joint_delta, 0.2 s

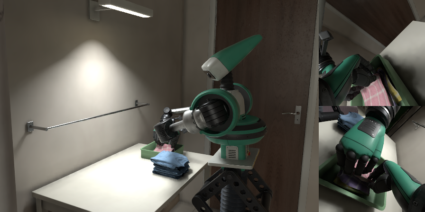R joints 69 60 -76 72 120 -72 -87, 500 -319 885, 1 3 -100, 5 100 3, 0, tips 15 36 125, 21 51 126, 4 50 126, -13 47 122, -28 49 109. L joints 68 -14 -85 60 -113 42 154, 418 -316 886, 22 -13 -97, 6 99 -12, 0, tips 13 -37 125, 21 -54 126, 4 -50 127, -12 -47 121, -27 -49 109. Torso joints 294. Base. Camera -242 1321 1414, 42 -90 -15, -91 -42 1

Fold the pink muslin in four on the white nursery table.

R506503502513496499515499t503519493i499490496m500495497r500501500l500500500 L506515503526496508512499t503481493i499510496m500508496r500499500l500500500 B500500500
